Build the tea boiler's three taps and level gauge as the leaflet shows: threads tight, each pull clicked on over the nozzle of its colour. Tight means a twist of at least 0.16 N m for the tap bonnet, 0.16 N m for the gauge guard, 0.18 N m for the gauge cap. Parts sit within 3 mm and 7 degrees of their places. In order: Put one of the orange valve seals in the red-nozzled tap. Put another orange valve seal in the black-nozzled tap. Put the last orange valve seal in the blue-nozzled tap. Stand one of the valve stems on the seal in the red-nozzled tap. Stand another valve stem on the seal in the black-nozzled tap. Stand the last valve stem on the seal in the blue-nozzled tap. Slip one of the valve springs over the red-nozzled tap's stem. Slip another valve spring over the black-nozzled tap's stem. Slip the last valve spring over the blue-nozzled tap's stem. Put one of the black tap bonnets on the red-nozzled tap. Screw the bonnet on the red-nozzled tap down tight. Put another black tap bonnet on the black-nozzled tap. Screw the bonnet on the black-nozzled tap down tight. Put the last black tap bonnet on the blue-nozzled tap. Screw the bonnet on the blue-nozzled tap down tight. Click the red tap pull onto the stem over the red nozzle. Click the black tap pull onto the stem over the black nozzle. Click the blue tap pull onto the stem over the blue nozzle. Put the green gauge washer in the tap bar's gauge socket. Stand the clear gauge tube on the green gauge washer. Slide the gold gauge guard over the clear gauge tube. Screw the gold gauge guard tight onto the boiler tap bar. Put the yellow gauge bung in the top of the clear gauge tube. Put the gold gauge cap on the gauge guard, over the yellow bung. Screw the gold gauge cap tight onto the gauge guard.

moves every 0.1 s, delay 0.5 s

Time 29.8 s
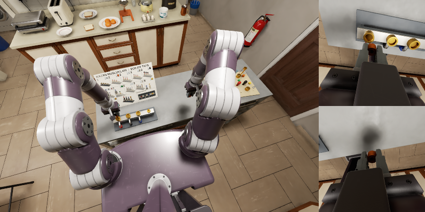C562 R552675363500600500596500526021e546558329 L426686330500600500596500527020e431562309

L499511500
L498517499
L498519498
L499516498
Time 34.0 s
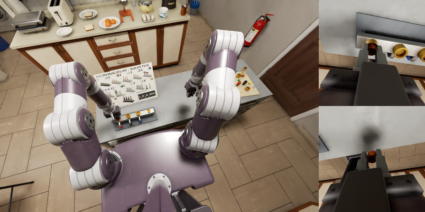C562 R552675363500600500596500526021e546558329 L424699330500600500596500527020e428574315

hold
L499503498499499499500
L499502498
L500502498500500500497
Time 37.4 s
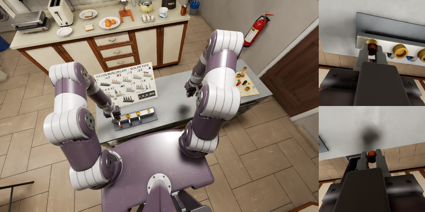C562 R552675363500600500596500526021e546558329 L424699330500600499596500527020e427574316

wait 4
L500503499
L500502499
L500501499
L500500499
hold
L500499499
hold
hold
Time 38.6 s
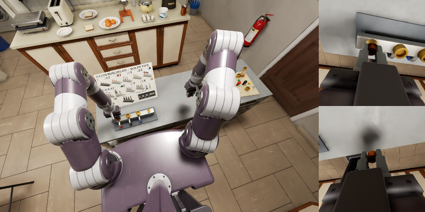C562 R552675363500600500596500526021e546558329 L424699330500600499596500527020e427574316

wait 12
L500499500
hold
hold
hold
L500499499
hold
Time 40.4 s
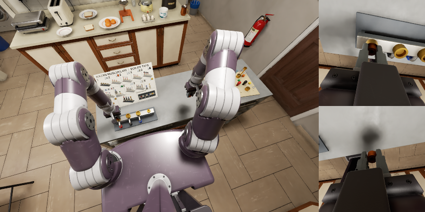C562 R552675363500600500596500526021e546558329 L424699330500600499596500527020e428574315

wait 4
L500501499500500500490
L500503499
L500506499
L500508499
hold
L500509499
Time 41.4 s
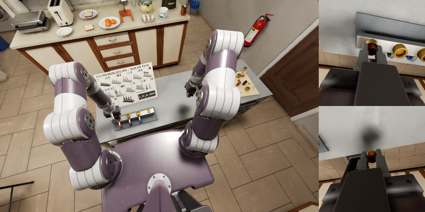C562 R552675363500600500596500526021e546558329 L424699330500600499596500527020e428574315

hold
hold
hold
hold
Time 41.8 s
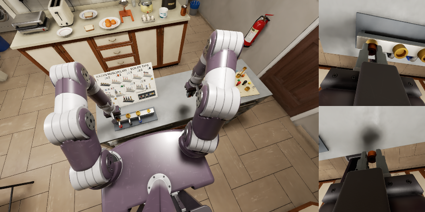C562 R552675364499600500596501526021e546558330 L423699331500600500596500527020e427574316

hold
L500510499
hold
L500509499
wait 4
L500510499
hold
hold
hold
L500506499
L500503500499500499514
L500502500
L500502499
hold
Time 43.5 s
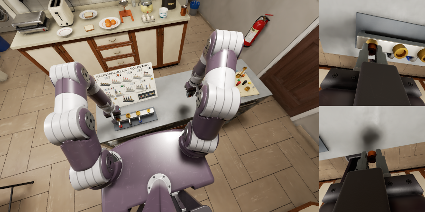C562 R552675364499600500596501526021e546558330 L423699331500600500596500527020e427574316

R498499498 L500500498
R489500496 L500492498
R478500493 L499482498
R467500490 L494472496501500500505
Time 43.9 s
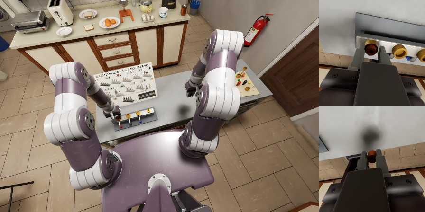C562 R552675363500600500596501526021e546558329 L424699330500600499596500527034e427574315

R460500488 L487468493
R456500487 L479471489
R455501487 L472475485
R455501487 L468478483
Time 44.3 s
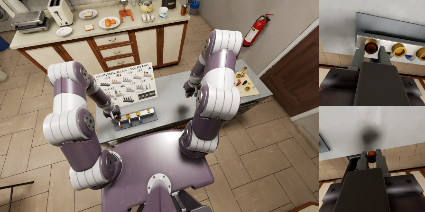C562 R549676362500600500596500526021e545557328 L424697330501600499596500527034e428573314

R456501487 L467481483
R457501487 L466486483
R457501487 L464492483499500500503
R456501486 L462496482
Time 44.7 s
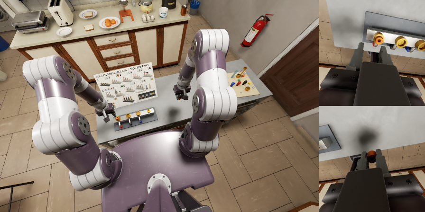C562 R532676358500600500596500526021e535556327 L417684327501600500596499527039e425562307

R456502487 L463499482499500501495
R456502487 L470500486
R456502487 L480499490
R456502488 L490499495
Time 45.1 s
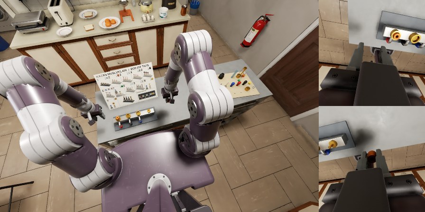C562 R513677353501600500596499526021e523556325 L403677320501600501596499527039e418555298

R457502488
R457504488
R457507488 L501499499
R456509489
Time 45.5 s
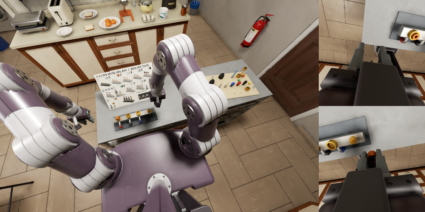C562 R494678347501600500596499526021e511557322 L389676314501600500596499527036e409556292

R457510490
R457510490
R459508490500499501500
R467506492
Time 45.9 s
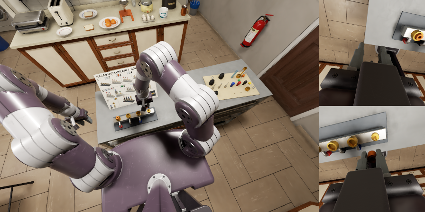C562 R474679342501600500596499526021e499560318 L387676314501600500596499527036e407556292

R478504495500500501500
R489502497
hold
hold
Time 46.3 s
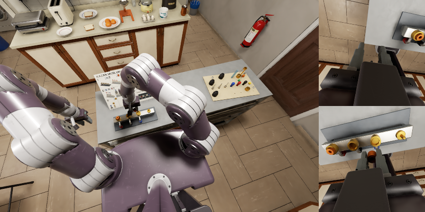C562 R455684338501600500596499527021e488568315 L387676313501600500596500527036e408556291

hold
hold
hold
L502499499
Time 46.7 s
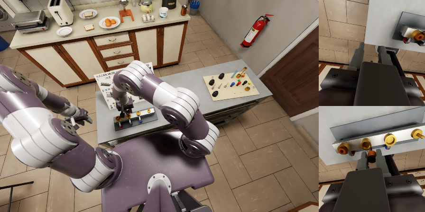C562 R447686336501600500596499527021e482572313 L387676314501600499596500527036e408556292

R502499500 L503499500
hold
hold
hold
R499503499
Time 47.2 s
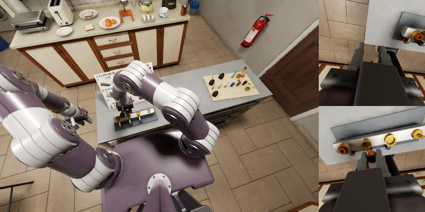C562 R447686336500600500596500527021e482572313 L387676314501600499596500527036e408556292

R496507499
R493511499
R492513498
R493514498 L501499499
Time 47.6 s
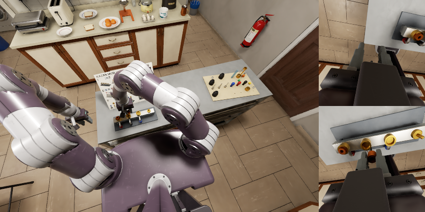C562 R447686336500600500596500527021e482572313 L387676314501600499596500527036e408556292

R495514499
R498512499
R500508499
R501504499
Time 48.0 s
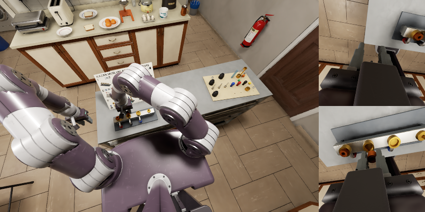C562 R445690336500600500596500527021e480576313 L387676314501600500596500527036e408556292

hold
hold
hold
hold
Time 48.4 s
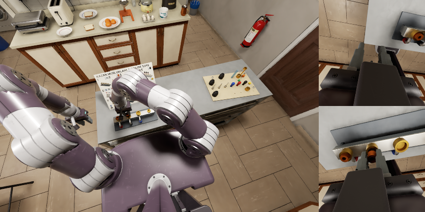C562 R442696336501600500596500527021e477582314 L387676314501600499596500527036e408556292

R502499499
R502500499
R502501499
R501502499
R501502499
R501502499
R502503499
R502503499
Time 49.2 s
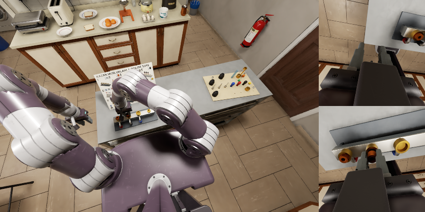C562 R443696336500600500596500527021e477582314 L387676314501600499596500527036e408556292

R501502499
R501503499
R501503499
R501502499
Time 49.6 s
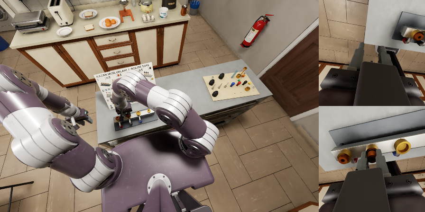C562 R442698336500600500596500527021e477583314 L387676314501600499596500527036e408556292

R501499499
hold
hold
hold
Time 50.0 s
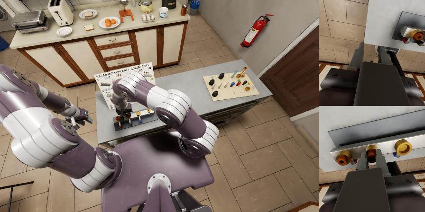C562 R442699336500600500596500527021e476585314 L387676314501600499596500527036e408556292

hold
hold
R501499499500501500513
hold
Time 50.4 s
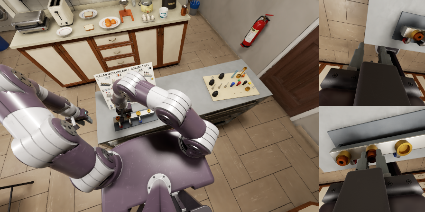C562 R443699336500600500596500527021e476585314 L387676314501600499596500527036e408556292

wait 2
R501496500
R502486500
R504476500
R510468501500500501505
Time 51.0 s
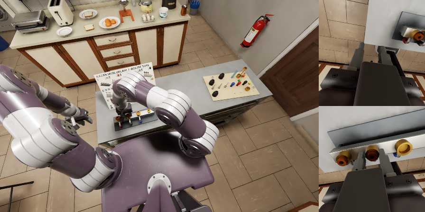C562 R443699336500600500597500526034e476585314 L387676314501600499596500527036e408556292

R518466504
R528469508500500500497
R535473511
R538476512
